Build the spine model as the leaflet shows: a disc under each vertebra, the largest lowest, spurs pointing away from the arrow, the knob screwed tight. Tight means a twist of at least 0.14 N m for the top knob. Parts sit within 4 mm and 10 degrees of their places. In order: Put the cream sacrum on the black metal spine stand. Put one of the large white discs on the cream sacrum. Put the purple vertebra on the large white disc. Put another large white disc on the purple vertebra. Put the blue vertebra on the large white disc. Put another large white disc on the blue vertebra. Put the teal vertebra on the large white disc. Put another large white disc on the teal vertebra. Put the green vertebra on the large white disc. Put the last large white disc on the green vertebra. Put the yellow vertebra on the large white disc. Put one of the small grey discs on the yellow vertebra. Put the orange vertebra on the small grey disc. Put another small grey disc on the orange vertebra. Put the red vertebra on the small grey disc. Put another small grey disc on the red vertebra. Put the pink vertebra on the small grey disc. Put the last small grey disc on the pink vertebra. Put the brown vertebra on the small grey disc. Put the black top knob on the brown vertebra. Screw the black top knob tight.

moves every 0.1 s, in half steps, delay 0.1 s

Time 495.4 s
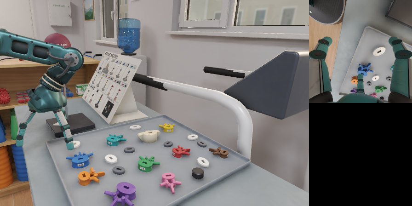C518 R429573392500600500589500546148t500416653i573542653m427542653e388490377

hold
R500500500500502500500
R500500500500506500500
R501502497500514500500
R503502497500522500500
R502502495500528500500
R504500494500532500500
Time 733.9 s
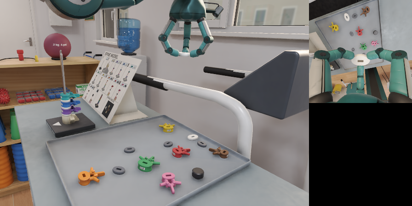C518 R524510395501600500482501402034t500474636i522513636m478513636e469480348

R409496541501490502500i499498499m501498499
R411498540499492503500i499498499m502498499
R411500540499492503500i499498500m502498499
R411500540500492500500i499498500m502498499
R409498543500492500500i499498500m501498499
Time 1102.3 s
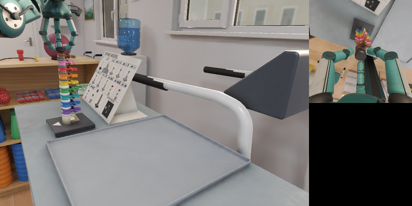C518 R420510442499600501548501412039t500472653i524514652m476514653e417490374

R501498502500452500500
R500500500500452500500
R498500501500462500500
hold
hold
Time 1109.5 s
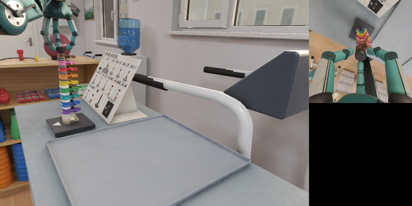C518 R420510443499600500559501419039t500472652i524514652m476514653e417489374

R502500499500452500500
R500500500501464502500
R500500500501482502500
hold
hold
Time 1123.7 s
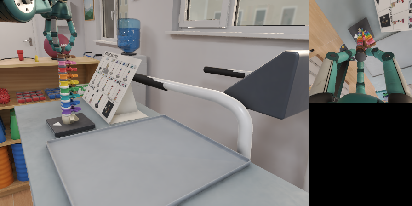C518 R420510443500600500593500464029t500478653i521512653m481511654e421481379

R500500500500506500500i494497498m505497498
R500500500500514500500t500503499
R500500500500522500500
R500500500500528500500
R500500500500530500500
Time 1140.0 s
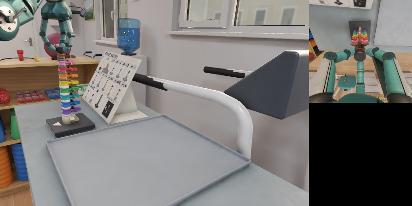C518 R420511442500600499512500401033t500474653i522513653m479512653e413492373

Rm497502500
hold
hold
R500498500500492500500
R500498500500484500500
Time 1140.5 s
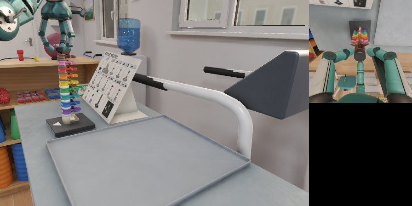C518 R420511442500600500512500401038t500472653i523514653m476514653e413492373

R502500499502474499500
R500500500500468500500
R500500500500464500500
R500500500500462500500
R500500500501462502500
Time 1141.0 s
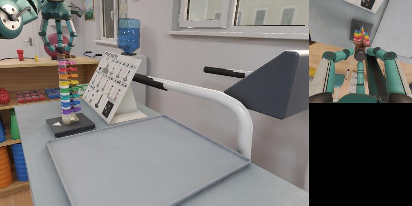C518 R420511442500600500538500408038t500472653i523514653m476514653e415491373

R500500500501464502500
R502500499500464500500
R500500500500464500500
R500498500500464500500
R500500500498462501500
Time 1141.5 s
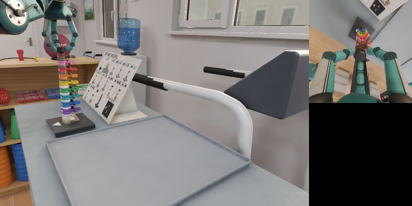C518 R420511442500600500567500426038t500472653i523514653m476514653e418488375

R501500502498462501500
R501500502500464500500
R500500500500464500500
R500498500500464500500
R500498500500470500500
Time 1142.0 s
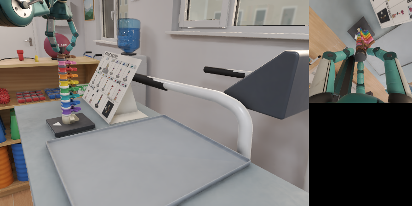C518 R420510443500600500588500453038t500472653i523514653m476514653e420484378

R500500500501480502500
R500500500500490500500
R499500498500496500500
hold
hold
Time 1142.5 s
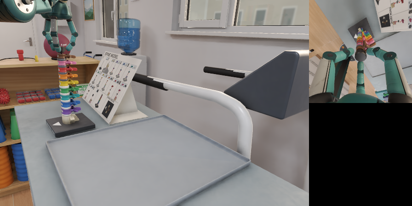C518 R420510443500600500594500465038t500472653i523514653m476514653e421482379

Rt500504500i497498500m504498500
Rt500506500i495497500m506497500
Rt500506500
Rt500506499i495497499m506497499
R500500500t500501499i499500499m506497499
Rt500504498i496497498m504497498
Rt500506498i492496497m507496497
R500500500500504500500t500505499i494496498m505497498
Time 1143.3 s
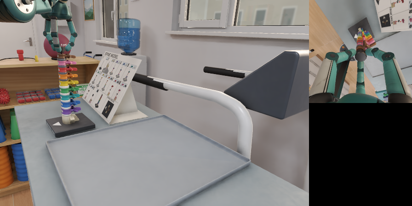C518 R420510442500600500593500465028t500478653i520512653m481511653e421482379

R500500500500510500500m505497498
R502500499500518500500
R502500499500526500500t500504498
R502500499500530500500
R502500499500532500500
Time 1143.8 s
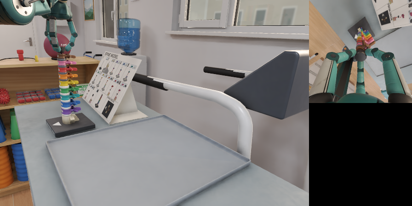C518 R420510443500600500588500453027t500478653i520511653m481511653e420483378

R502500499500532500500
R501500497500530500500
R501500497500530500500
R502500499500532500500
R502500499500532500500
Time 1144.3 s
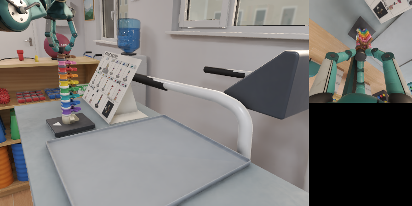C518 R420511442500600500574500433027t500478653i520511653m482511653e419487375

R501500497500530500500t500505498i495496498m506497497
R501500497499530498500i496497498m505497497
R501500497499530498500i496497498
R501500497500530500500i495496498
R501500497500532500500i494496497
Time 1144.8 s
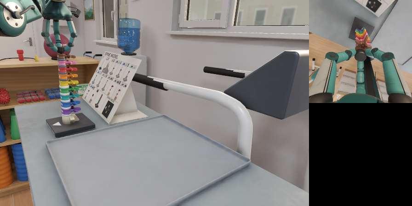C518 R420511442500600500550500413027t500478653i519511653m482511653e416490374

R501498497500530500500t500506498i494496497m506496497
R501500497500530500500i495496498
R501500497500530500500i495496498
R501498497500530500500
R501498497499522498500
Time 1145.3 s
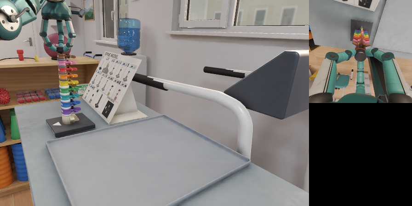C518 R420511443499600500526500403027t500478653i519511652m482511652e414491373

R501498497499514498500i495496498
Ri495495498
R501500497500502500500i495495498m505496498
Ri495495498m505496498
Ri495495498m505496498
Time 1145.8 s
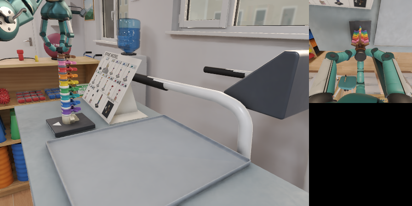C518 R420511443500600500511500401027t500478653i519511653m482511653e413492372

Rt500504498i496496498m504497498
Rt500502499i499499499m502499499
Rt500499500i501500500m499500500
Rt500499500i501501500m499501500
Rt500498500i502501500m498501500
Rt500498500i502501500m498501500
Rt500496500i504502500m496502500
hold
Rt500498500
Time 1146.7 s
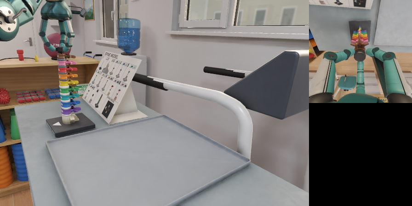C518 R420511442500600500511500401034t500474653i522513653m479512653e413492372

hold
R500498500500498500500t500501500
R500498500500492500500
R500498500500484500500
R502500499500476500500
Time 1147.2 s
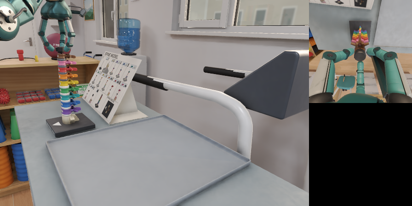C518 R420510442500600500515500401038t500473653i524514653m477514653e413492373

R502500499500468500500
R500500500500464500500
R500500500500462500500
R501500502501462502500
R501500502501462502500
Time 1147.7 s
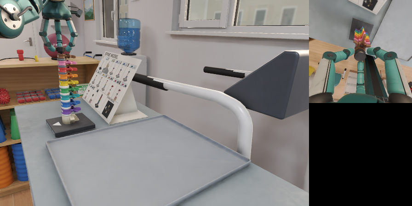C518 R420510442500600500545500411038t500473653i524514653m477514653e416490373

R500500500500464500500
R500498500500464500500
R500498500500464500500
R500500500500462500500
R500500500500462500500
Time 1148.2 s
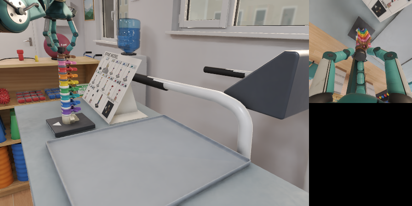C518 R420510442500600500572500430038t500473653i524514653m477514653e418487375

R500500500500464500500
R502500499498464501500
R502500499498466501500
R500500500501472502500
R497500499501478502500
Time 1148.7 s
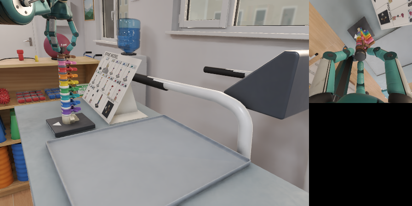C518 R420511442500600499590500457038t500473653i524514653m477514653e420483378

R500500500500488500500
R500500500
hold
hold
Rt500506500i495497500m505497500
hold
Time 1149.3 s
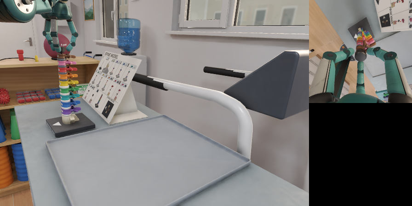C518 R420511442500600500593500464038t500473653i524514653m477514653e421482379

Rt500506500i495497500m505497500
Rt500502499i495497499m505497499
Rt500503499i498499499m502499499
Rt500506497i494496497m506497497
R500500500500502500500i493496497m506496497
R500500500500506500500
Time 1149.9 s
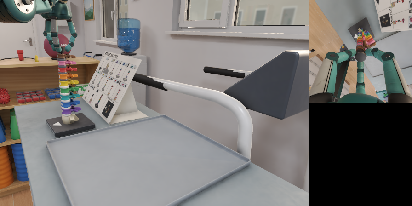C518 R420511443500600500593500464027t500478653i520511653m481511653e421482379

R499498498500514500500
R501498497500522500500t500505499i495497498m505497498
R502498499500528500500t500504499m504497498
R500498500500530500500
R499498498500532500500t500505498
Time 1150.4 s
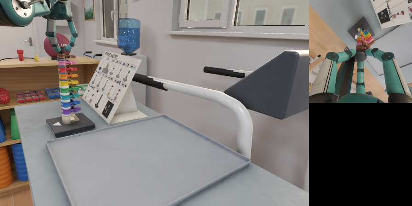C518 R420511443500600500586500448027t500478653i520511653m481511653e420484378

R501498497500532500500
R502500499500530500500
R500500500500530500500
R499498498500532500500
R501498497502530499500
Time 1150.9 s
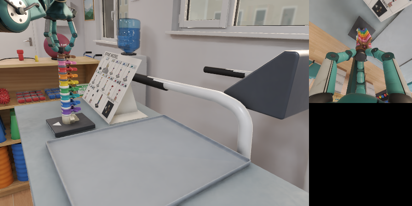C518 R420511443499600499567500426027t500478653i520511653m481511652e419487375

R501500497499530498500
R501498497499530498500
R501498497500530500500m505497498
R501498497500532500500i494496498
R501498497500532500500t500506498
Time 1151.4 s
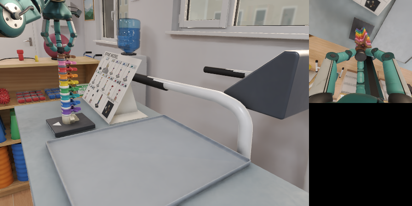C518 R420511443500600500545500410027t500478653i520511653m481511652e416490374

R501500497500530500500
R499500498500530500500i494496497m506496498
R499498498500530500500m506496498
R501498497500526500500
R501500497499518498500
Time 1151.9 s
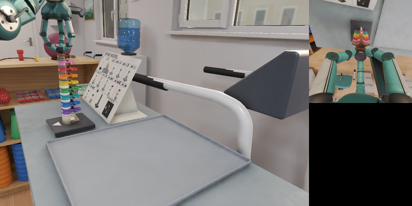C518 R420511443499600500518500402027t500478653i519511653m482511653e414491373

R501498497499510498500
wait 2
Rt500505498i496497498m504497498
Rt500502499i499499499m501499499
Rt500499500i501500500m499500500
Rt500499500i501501500m499501500
Rt500498500i502501500m498501500
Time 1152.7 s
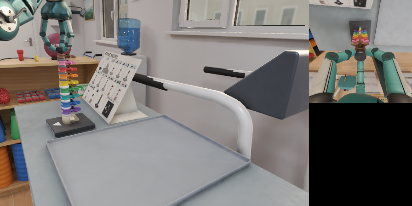C518 R420511443500600499512499401029t500477653i520511653m481511653e413492373

R500500500t500498500i502501500m498501500
Rt500496500i504502500m495503500
Rt500497499m496502500
Ri502501500
hold
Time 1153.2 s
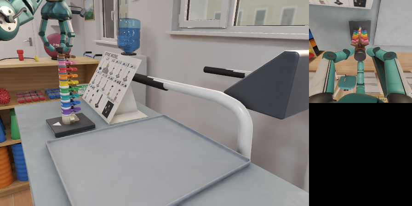C518 R420511442500600499512499401038t500472653i524514653m476514653e413492373

Rt500501500
R500500500502492499500
R502500499502484499500
R502500499500474500500
R500500500498468501500
R500500500500464500500
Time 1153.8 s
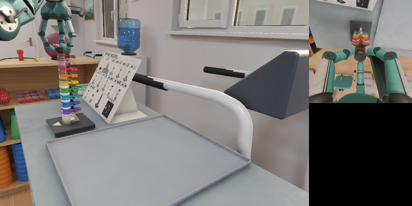C518 R420511442500600500522500403038t500473653i524514653m476514653e414492373

R502500499500464500500
R500498500501462502500
R500498500501462502500
R502500499500464500500
R502500499500464500500
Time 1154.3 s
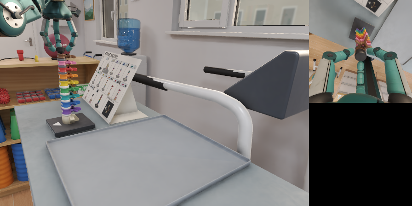C518 R420510442500600500554500416038t500473653i524514653m476514653e417489374

R500500500500464500500
R500500500498464501500
R500500500498462501500
R500500500500462500500
R500500500500464500500
